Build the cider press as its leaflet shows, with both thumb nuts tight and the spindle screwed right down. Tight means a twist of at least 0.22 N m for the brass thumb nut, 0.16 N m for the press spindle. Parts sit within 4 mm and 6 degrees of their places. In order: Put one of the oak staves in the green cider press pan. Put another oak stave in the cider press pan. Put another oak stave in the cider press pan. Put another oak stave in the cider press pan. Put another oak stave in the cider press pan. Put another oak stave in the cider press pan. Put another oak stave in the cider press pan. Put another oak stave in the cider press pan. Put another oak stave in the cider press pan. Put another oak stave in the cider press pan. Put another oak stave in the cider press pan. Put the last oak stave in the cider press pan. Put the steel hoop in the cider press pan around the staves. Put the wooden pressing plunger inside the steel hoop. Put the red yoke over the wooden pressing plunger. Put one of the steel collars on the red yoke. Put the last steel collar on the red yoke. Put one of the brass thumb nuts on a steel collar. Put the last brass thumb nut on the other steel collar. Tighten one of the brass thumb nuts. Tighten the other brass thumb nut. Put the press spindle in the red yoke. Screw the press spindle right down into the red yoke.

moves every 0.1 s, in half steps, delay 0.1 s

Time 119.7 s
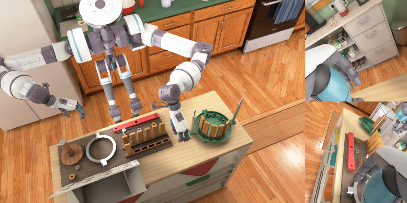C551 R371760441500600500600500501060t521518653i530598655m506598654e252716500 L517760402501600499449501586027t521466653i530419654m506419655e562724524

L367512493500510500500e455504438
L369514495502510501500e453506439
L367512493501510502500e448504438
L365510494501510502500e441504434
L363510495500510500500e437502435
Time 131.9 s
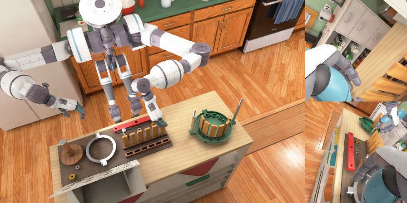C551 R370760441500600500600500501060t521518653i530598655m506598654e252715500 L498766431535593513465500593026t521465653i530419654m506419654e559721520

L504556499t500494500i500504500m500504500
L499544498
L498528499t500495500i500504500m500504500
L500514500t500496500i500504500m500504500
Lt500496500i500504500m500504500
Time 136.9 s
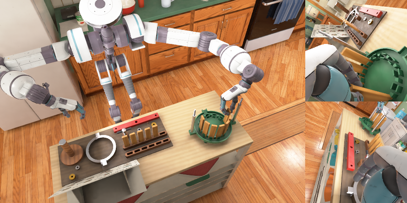C551 R371760441500600500600500501060t521518653i530598655m506598654e252716500 L596767446506593464597504524007t521455653i530427655m505427654e578733568

L501518498
hold
hold
hold
hold
Lt501493498i500505498m500503499
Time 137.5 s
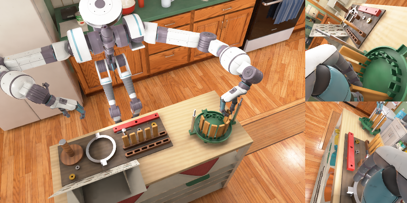C551 R370760441500600500600500501060t521518653i530598655m506598654e252716500 L596769446506593464597504525007t521455653i530428655m505427654e578735568

L500504500t501500500i500501500m500501500
Lt500501500i500499500m500499500
Li500499500
Lt500500499i500499500m500498500
Lt500501500i500499500m500498500
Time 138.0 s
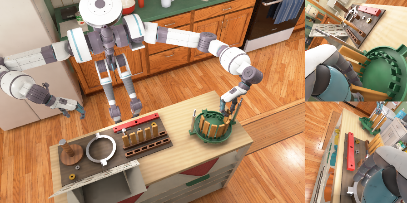C551 R371760441500600500600500501060t521518653i530598655m506598654e252716500 L596770446506593464597504525010t521457653i530426655m505426654e578735568

Lt500504500i500495500m500495500
Lt500504500m500496500
Lt500504500i500497500m500498500
hold
L500498500t500503500i500499500m501498500
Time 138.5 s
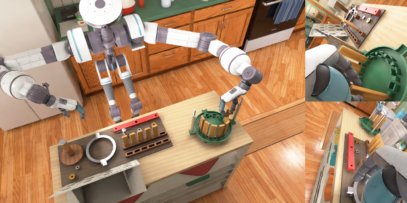C551 R371760441500600500600500501060t521518653i530598655m506598654e252716500 L596770446506593464597504525019t521461653i530421655m505422654e578735568

L500494500t500504500i500497500m501497500
L500474500e502482499
L499442502500498500500
L499404502502488501500
L494374502504472505500
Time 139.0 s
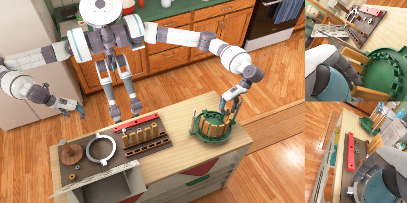C551 R371760441500600500600500501060t521518653i530598655m506598654e252716500 L597765446506593464597504525026t521465653i530419655m506419654e578732568

L479372500507462508500e505458515
L452390501505458511500e506464534
L415428500505456509500e506478550
L380460502505456509500e506490557
L356484499505458509500e505494551
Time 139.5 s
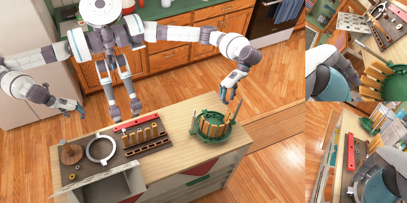C551 R371760441500600500600500501060t521518653i530598655m506598654e252716500 L588738446510595471584507554026t521465653i530419655m506419654e579723574

L346492495503460512500e503494537
L348494493503460512500e501492518
L352496494505460511500e501492502
L357500488505460511500e499488482
L356504478503460512500
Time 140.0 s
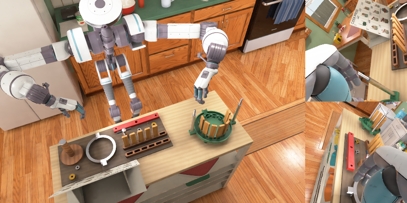C551 R371760441500600500600500501060t521518653i530598655m506598654e252716500 L552735446512597480558509581026t521465653i530419655m506419654e580721580

L358506465503458510500
L362510457505458509500
L365508452505458511500e480488389
L368512449505458511500e470484377
L375528449505454511500e463490373
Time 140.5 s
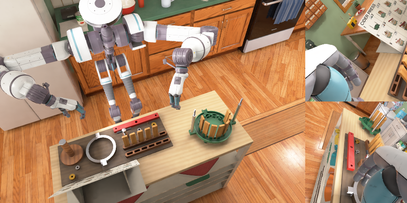C551 R371760441500600500600500501060t521518653i530598655m506598654e252715500 L517736438510599489525508597026t521465653i530419655m506419654e577719561

L381550450505448511500e453500370
L400584457507446510500e453518384
L427606465507448510500e455536405
L458612477505454509500e467546437
L484598488504466507500e482544468
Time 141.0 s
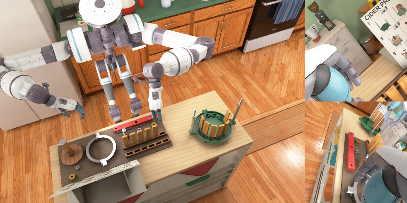C551 R370760441500600500600500501060t521518653i530598655m506598654e252716500 L490751428503600498481503598026t521465653i530419655m506419654e567721532

L499562496501480504500
L502532499
hold
hold
hold
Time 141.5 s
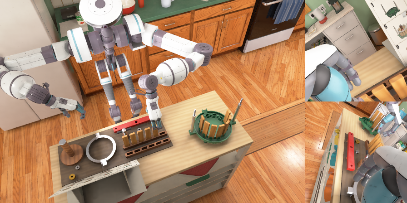C551 R371760441500600500600500501060t521518653i530598655m506598654e252716500 L487765426500600500465500594026t521465653i530419655m506419654e564727528

L499524504
L500546506t500498500i500502500m500502500
L500556506t500494500i500506500m500505500
L501546502500498500500
L498532501t500495500i500506500m500505500e501510502
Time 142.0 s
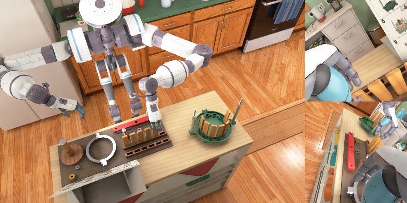C551 R371760441500600500600500501060t521518653i530598655m506598654e252716500 L487772427500600500465500594023t521464653i530421655m506421655e564731529

L498518499t500496500i500506500m500505500
Lt500496500i500506500m500505500
Lt500496500i500506500m500505500
Lt500501500i500501500m500505500
Lt501495498i500504498m500501499
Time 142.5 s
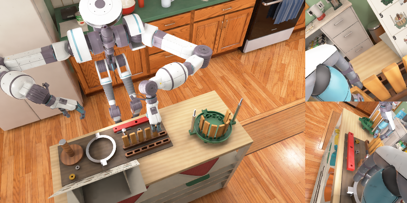C551 R371760441500600500600500501060t521518653i530598655m506598654e252716500 L487777427500600500464500593010t521458654i530429655m506428655e564733529

Lt501489496i500507497m500502498
L500484500t501483495i499509497m500502498
L500454500t501485496i499509497
L503428503500506500500m500504498
L514420511500514500500t502487496e514458521
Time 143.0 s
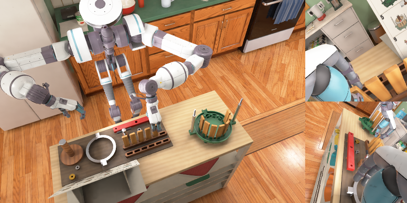C551 R371760441500600500600500501060t521518653i530598655m506598654e252716500 L487773427500600500464500593007t521456653i529429655m506428654e564731528

L535432527500522500500
L558452550500528500500
L583476569500532500500
L601482581498534501500e552496647
L610488582498534501500e548494663
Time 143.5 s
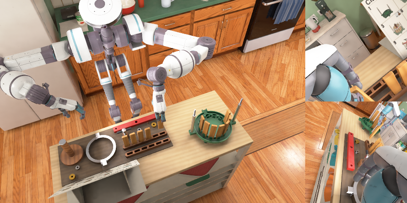C551 R370760441500600500600500501060t521518653i530598655m506598654e252715500 L497759435501600499483501598007t521456653i529429655m506428654e572725544

L611490580500536500500e536492658
L611492572501536502500e521494642
L614488562501538502500
L623488549500538500500
L630492539500538500500
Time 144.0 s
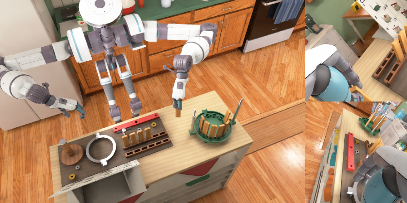C551 R370759441500600500600500501060t521518653i530598655m506598654e252715500 L525755453501600498514502599007t521456653i529429655m506428654e580723581

L633490521500536500500
L635490506501536502500
L633490492500536500500e500502487
L632490482500536500500e501500462
L630490481499536498500e501500446
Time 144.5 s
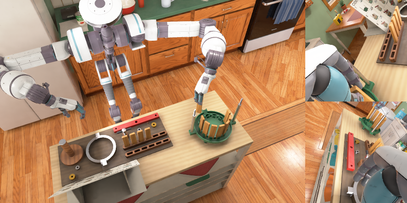C551 R371760441500600500600500501060t521518653i530598655m506598654e252715500 L558753458499600497545503589007t521456653i529429655m506428654e580724591

L627490484499534498500e500502435
L612500490501532498500e497504434
L588520493501530498500e496506443
L557538496501524498500
L529556500501516498500
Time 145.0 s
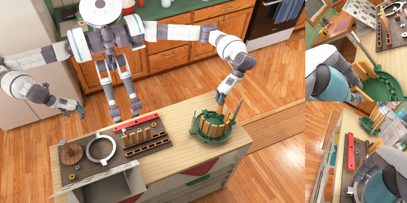C551 R371760441500600500600500501060t521518653i530598655m506598654e252716500 L586752454498600496569505572007t521456653i529429655m506428654e580725577

L511550501501510498500
L502526501
hold
hold
L500500500
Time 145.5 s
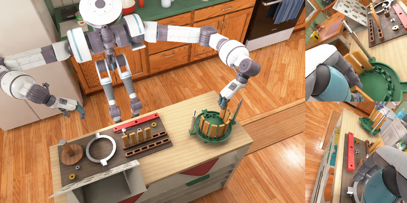C551 R371760441500600500600500501060t521518653i530598655m506598654e252716500 L590761454499600496575504566007t521456653i529429655m506428654e579727574

L500500500502498499500
L500500500504494501500
L498500501507490502500
L498502501505490503500
L498506501
